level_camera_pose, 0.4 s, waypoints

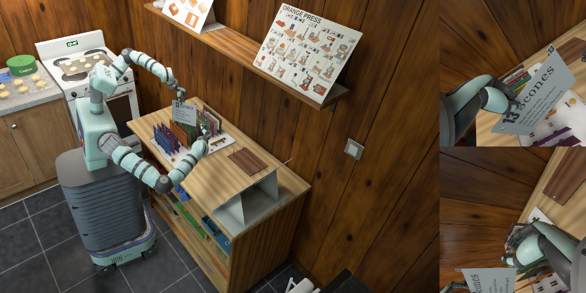R -56 1128 1488, -34 -29 89, 65 62 45, 18, tips 12 24 105, 18 55 105, 3 54 105. L -194 1076 1639, -2 96 -27, -71 -20 -68, 0, tips 13 -36 104, 16 -45 105, 4 -45 105. Base. Camera 1391, 2 65 76, 100 -3 0
R486782622466471589565562545018t500500500i500500500m500500500 L451769660498596473429480432000t500500500i500500500m500500500 B500500500

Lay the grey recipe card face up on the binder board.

L466768658506578438437455437000t504473485i500519490m500510495
